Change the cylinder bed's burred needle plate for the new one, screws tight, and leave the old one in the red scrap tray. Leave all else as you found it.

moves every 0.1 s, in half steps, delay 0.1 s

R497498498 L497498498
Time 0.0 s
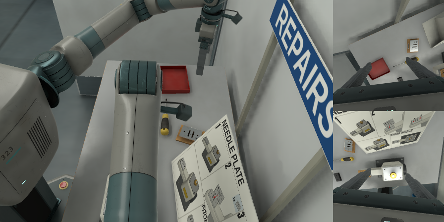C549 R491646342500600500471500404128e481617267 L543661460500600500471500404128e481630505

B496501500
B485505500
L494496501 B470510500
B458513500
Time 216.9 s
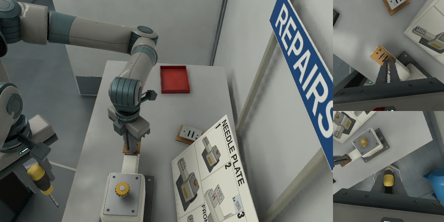C549 R435648329500600500433500425029e418597248 L480690380500600501573500432008e485641462

L497498501500500500507
hold
hold
hold
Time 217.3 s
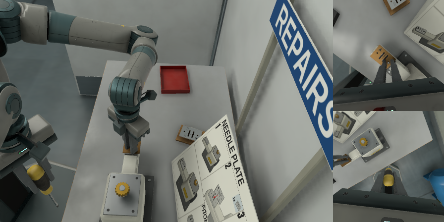C549 R434648329500600500433500425029e418597248 L479690380500600501573500432015e485641462

hold
hold
L499498502500504500500
L499498502500538500500
L499498502500578500500
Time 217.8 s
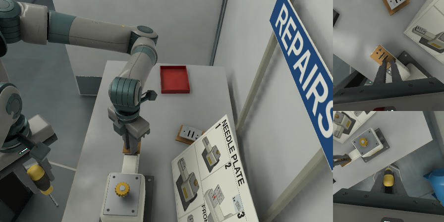C549 R434648329500600500433500425029e418597248 L480690380500600501572500431015e485641462

L497498501500608500500
L497498501500620500500
L497498501500624500500
L497498501500626500500
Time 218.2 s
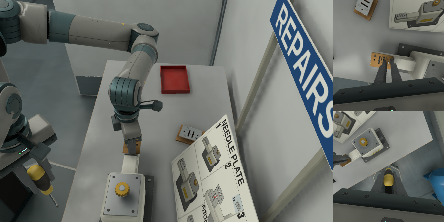C549 R434648329500600500433500425029e418597248 L480690380500600501519501402015e485639463

L498498499500626500500
L500498500500624500500
L499498502500624500500
L499498502500624500500
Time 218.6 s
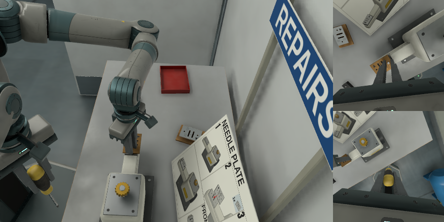C549 R434648329500600500433500425029e418597248 L480690380501600500447501415015e486637463

L497498501500626500500
L499498502501626498500
L500498500500626500500
L498498499500624500500
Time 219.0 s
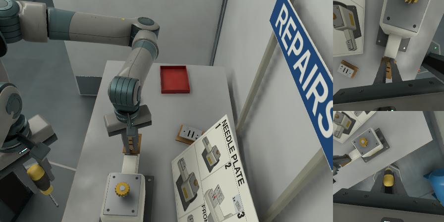C549 R434648329500600500433500425029e418597248 L479690380501600500403501474015e486634464

L498500499500624500500
L497498501500626500500
L499498502500616500500
L499498502500580500500
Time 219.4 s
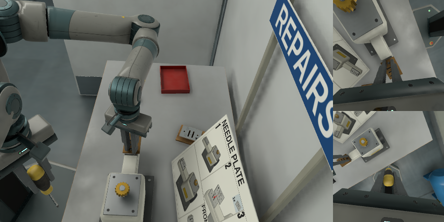C549 R434648329500600500433500425029e418597248 L479690380500600500411500547015e486632464

hold
hold
hold
hold
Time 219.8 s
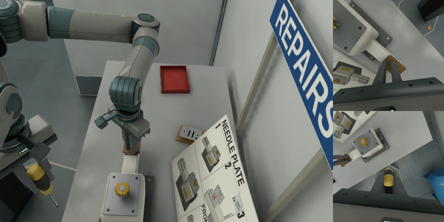C549 R434648329500600500433500425029e418597248 L479690380500600500426500568015e487631464

L497498501498500499494
hold
L497498501500500500497
hold
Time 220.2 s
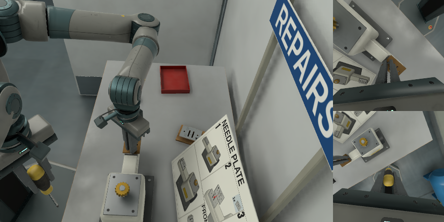C549 R434648329500600500433500425029e418597248 L479690380500600499426501568009e486631465

hold
hold
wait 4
L497498501500492500500
L497498501498456499500
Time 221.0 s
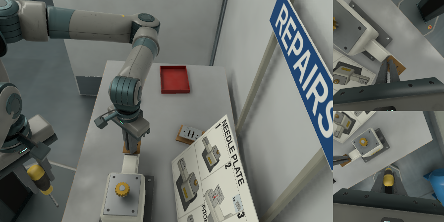C549 R434648329500600500433500425029e418597248 L479690380500600500426500568008e487631465

L497498501498416499500
L499498502500390500500
L499498502500380500500
L499498502500376500500
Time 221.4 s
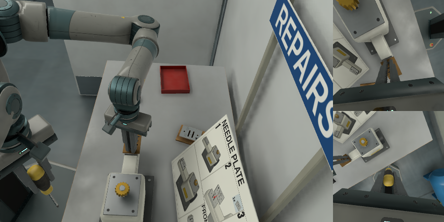C549 R434648329500600500433500425029e418597248 L479690380501600500403501526008e486633465

L499498502500376500500
L499498502500376500500
L499498502500376500500
L499498502500376500500
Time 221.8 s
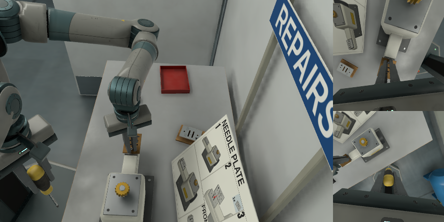C549 R434648329500600500433500425029e418597248 L480690380501600500411501454008e486636464

L497498501498376499500
L497498501498376499500
L497498501500376500500
L497498501500376500500
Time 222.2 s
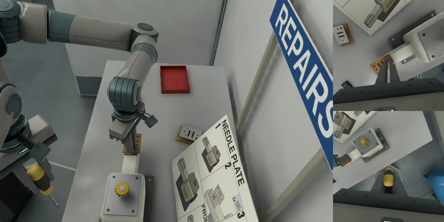C549 R434648329500600500433500425029e418597248 L480690380501600500457501410008e485639463

L499498502500376500500
L499498502498376499500
L499498502498376499500
L499498502500386500500
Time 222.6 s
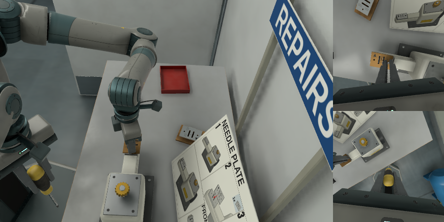C549 R434648329500600500433500425029e418597248 L480690380501600501538500407008e484643462

L499498502500422500500
L499498502500460500500
hold
hold
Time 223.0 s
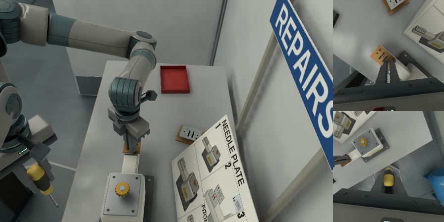C549 R434648329500600500433500425029e418597248 L480690380500600501573501432008e483646461

hold
hold
L499496502e503488502
L499494502e505484503
Le504484501
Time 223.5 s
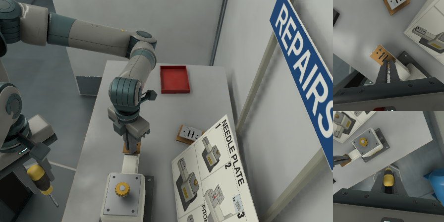C549 R434648329500600500433500425029e418597248 L480690380500600501574500432008e483646461

hold
hold
hold
L497498501500500500507
hold
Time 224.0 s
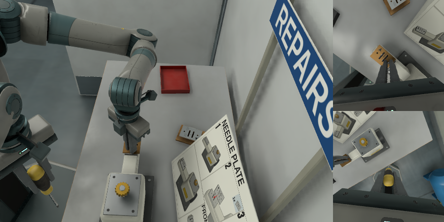C549 R434648329500600500433500425029e418597248 L480690380500600501573501432008e484644461

hold
hold
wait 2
L499498502500506500500
L499498502500542500500
